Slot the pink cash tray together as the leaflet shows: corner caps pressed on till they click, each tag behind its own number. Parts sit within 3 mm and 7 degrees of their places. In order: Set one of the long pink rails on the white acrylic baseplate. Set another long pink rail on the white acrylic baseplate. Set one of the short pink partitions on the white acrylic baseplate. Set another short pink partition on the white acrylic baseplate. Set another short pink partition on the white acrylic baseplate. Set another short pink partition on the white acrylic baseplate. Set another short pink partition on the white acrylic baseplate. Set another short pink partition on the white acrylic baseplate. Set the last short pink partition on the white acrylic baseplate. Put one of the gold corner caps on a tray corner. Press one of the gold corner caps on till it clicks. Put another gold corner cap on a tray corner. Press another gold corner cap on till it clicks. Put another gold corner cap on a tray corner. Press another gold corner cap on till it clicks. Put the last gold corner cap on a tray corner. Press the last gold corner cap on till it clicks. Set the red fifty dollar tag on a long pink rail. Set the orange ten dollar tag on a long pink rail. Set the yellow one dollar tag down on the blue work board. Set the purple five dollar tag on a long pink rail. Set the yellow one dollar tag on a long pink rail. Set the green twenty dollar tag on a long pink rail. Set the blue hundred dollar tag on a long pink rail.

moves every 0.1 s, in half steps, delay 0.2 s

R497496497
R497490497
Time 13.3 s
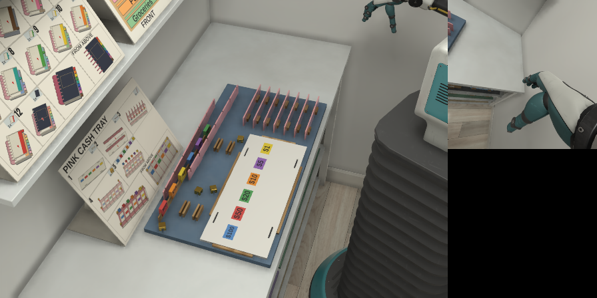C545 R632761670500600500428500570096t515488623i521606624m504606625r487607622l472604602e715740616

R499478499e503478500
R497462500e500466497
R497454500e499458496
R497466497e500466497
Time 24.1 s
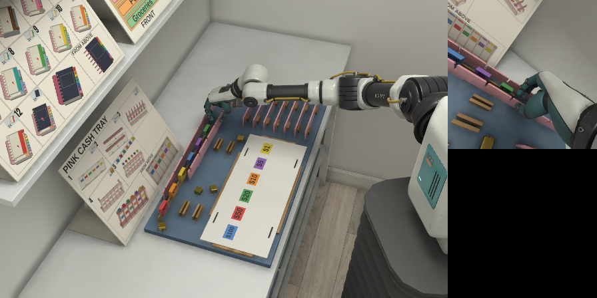C545 R487799588489599504407488535016t515531624i524562625m507562626r490540566l479539560e586737543

R503512497500500500500
R503500497
hold
Rt500505500i500495500m500494500
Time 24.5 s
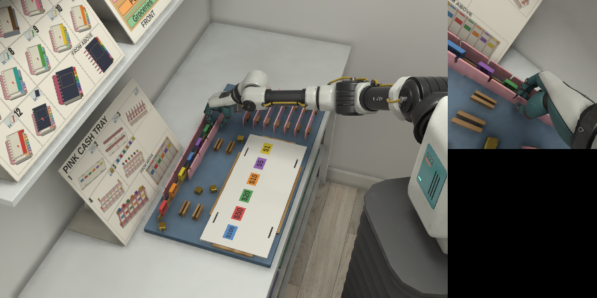C545 R487804588488599504407487534016t515531624i524562625m507562626r490540566l479539560e584740540

hold
Ri500495500m500494500
Rt500504500i500495500m500494500
Rt500504500i500495500m500494500
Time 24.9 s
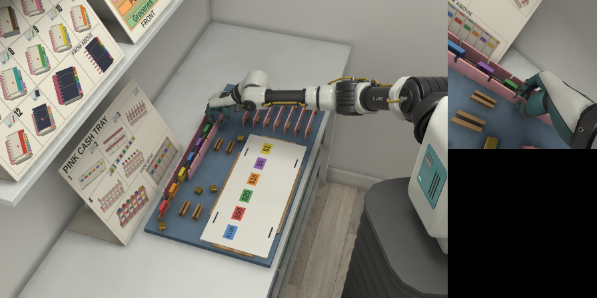C545 R487804588488599504407487534007t515535624i524558625m507557626r490540566l479539560e584740540

R502496496t500504500i500494500
Rt500503499i499499499m499497498
Rt501509497i499497498m499495497r500500498l500500498
Rt502515494i498496497m499493496r500500497
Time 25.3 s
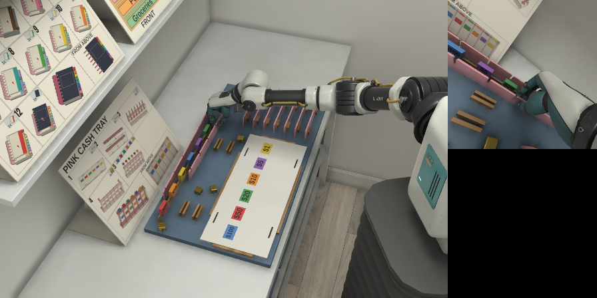C545 R487804588488599504407487534001t515537625i524553626m507553627r490540566l479539560e584740540

Ri499495498r500500497l501500497
Ri499494498m499492496r500500497
Rr500500497l501501497
Rr500500497
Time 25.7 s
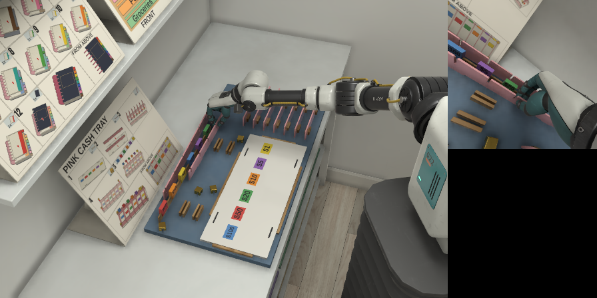C545 R487804588488599504407487534000t515539624i523553625m506553626r490540563l479539557e584740540

hold
Rr500501497l500500498
R503492497
R501472499
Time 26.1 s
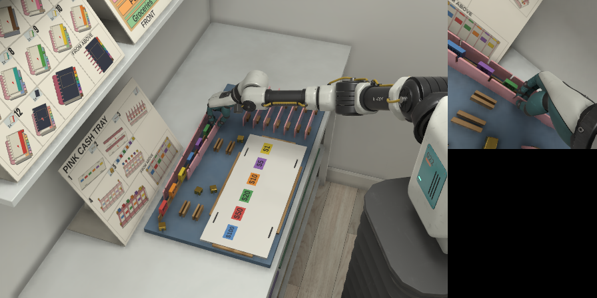C545 R487804588488599504407487534000t515538624i524553625m506552626r490540560l479540554e584740540

R503450494t501514496m500492496r499501498l500501498
R506430478
R511426454499500496500
R516444424496500493500t501514495r500502499l500501499
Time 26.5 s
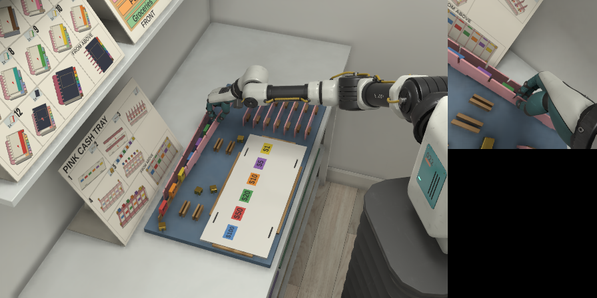C545 R487797588488599504407487534000t515538624i524553625m506552626r490542557l479541552e586738542

R519472401496500490500
R521488392495498489500
R521494392495498489500
R521496392495498489500
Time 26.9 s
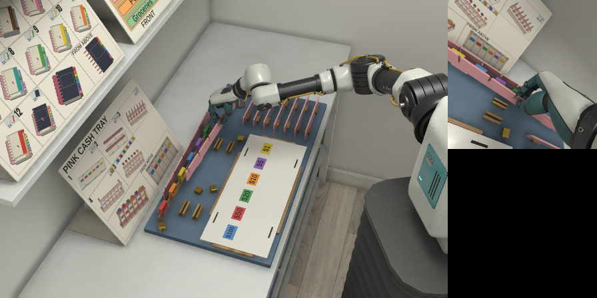C545 R491788571493600502406493534000t515539624i524553625m506552626r490543556l478542551e595728550

R523498390495500489500
R521500392495500489500
R520508396495498489500
R515528414495498491500
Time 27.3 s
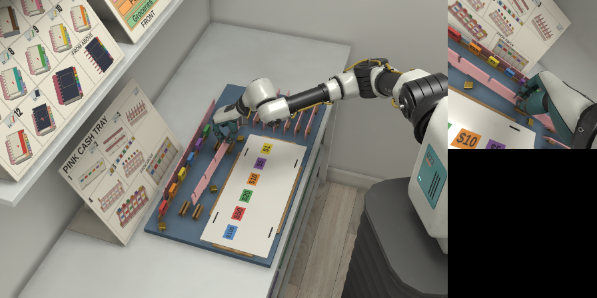C545 R495788548501600499406502534000t515539624i524553625m506552626r490543556l478542551e599730549

R512548437497498494500
R507552463499500496500
R502542487
R500524497
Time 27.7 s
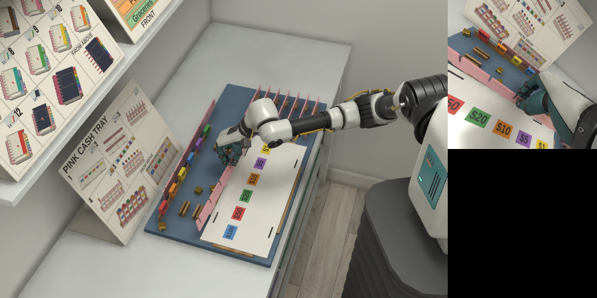C545 R499796532507600496406508533000t515539624i524553625m506552626r490543556l478542551e599748537

hold
hold
hold
hold
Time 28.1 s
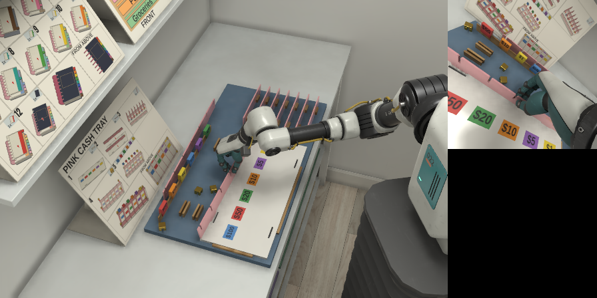C545 R499801531507600496406508533000t515539624i524553625m506552626r490543556l478542551e599753531

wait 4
R500496500499496499500
R499496501496494496500
R496498501494492494500t500514494
R497498500494494497500
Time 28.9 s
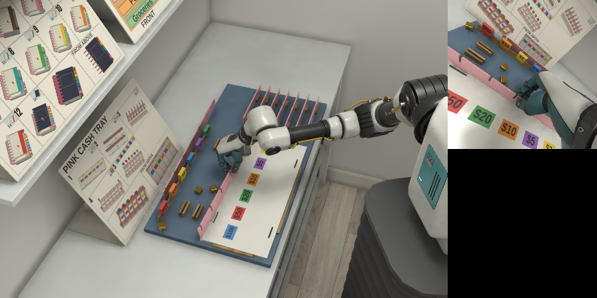C545 R499801531508600495406509531000t515539624i524553625m506552626r490543556l478542551e599753532

R499496499496496498500
hold
hold
hold
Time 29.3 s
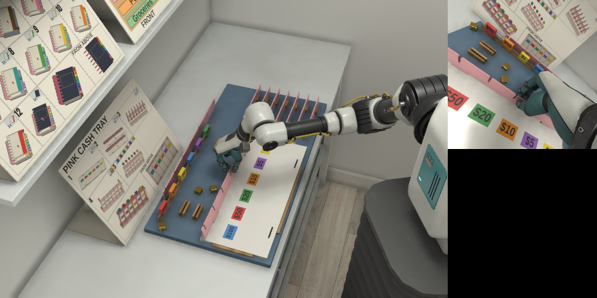C545 R498801532511599492405513527000t515539624i524553625m506552626r490543556l478542551e598751534

hold
hold
R499498499
hold
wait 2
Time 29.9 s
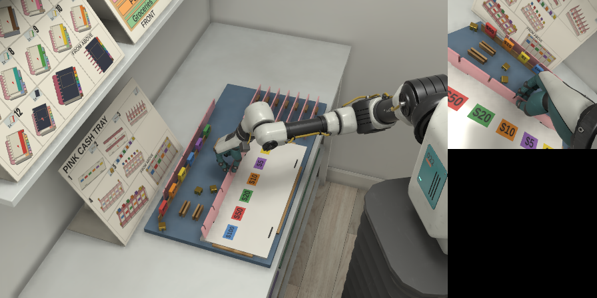C545 R498801532511599492405513527000t515539624i524553625m506552626r490543556l478542551e597751534

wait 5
R501496499501500501500
R503498497503500503500
R504498496503502503500
R503500497
R501502499
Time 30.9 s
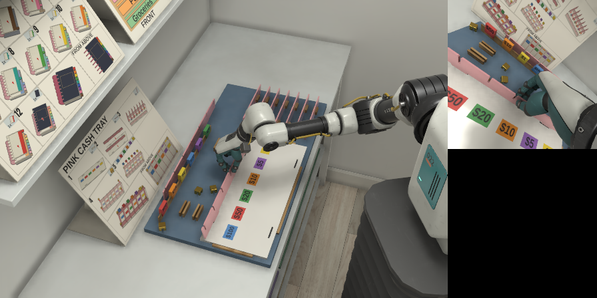C545 R498801532510599493405511528000t515539624i524553625m506552626r490543556l478542551e598751533

R500504497
R500502497
R500500497
R499500499
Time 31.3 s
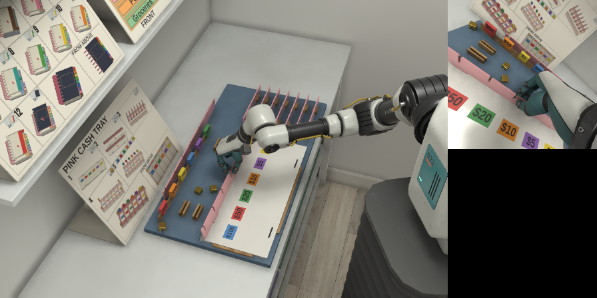C545 R499802532509599493405511528000t515539624i524553625m506552626r490543556l478542551e599752533

hold
R497500500
hold
R501500499503500506500
